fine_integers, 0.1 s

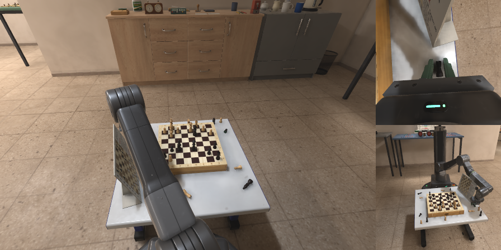R 602 287 416, -50 -5 -86, -10 99 0, 25. Base. Camera -82 2 1075, 79 0 -61, 1 -100 0
60187,28722,41628,1343,-26094,349,2483,0,0,0

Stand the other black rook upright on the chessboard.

60230,28765,41724,1341,-26101,346,783,-11,-11,0
